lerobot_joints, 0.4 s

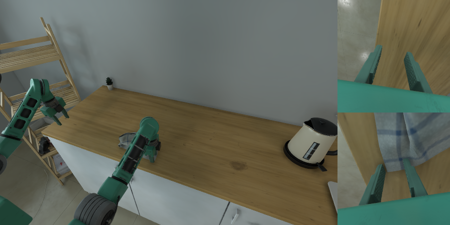R joints 3 9 64 33 130 134 29, 566 -270 867, 1 0 -100, 99 14 1, 39. L joints 6 4 87 27 121 147 25, 546 290 991, 10 0 -100, 100 0 10, 48. Torso joints 228. Base. Camera 69 -570 1655, 72 29 -63, 36 -93 -3
{"right_j1.pos": 3.5, "right_j2.pos": 9.4, "right_j3.pos": 63.9, "right_j4.pos": 32.8, "right_j5.pos": 130.5, "right_j6.pos": 133.9, "right_j7.pos": 28.7, "right_grip.pos": 38, "left_j1.pos": 5.8, "left_j2.pos": 4.2, "left_j3.pos": 87.0, "left_j4.pos": 26.5, "left_j5.pos": 121.4, "left_j6.pos": 146.6, "left_j7.pos": 25.4, "left_grip.pos": 47, "t1.pos": 227.9, "forward.pos": 0.0, "left.pos": 0.0, "turn_left.pos": 0.0}

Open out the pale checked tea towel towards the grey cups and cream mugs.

{"right_j1.pos": 3.3, "right_j2.pos": 8.8, "right_j3.pos": 63.7, "right_j4.pos": 33.2, "right_j5.pos": 130.4, "right_j6.pos": 133.7, "right_j7.pos": 29.4, "right_grip.pos": 23, "left_j1.pos": 5.8, "left_j2.pos": 4.1, "left_j3.pos": 87.1, "left_j4.pos": 26.5, "left_j5.pos": 121.3, "left_j6.pos": 146.7, "left_j7.pos": 25.3, "left_grip.pos": 47, "t1.pos": 227.8, "forward.pos": -0.1, "left.pos": -0.3, "turn_left.pos": 0.0}
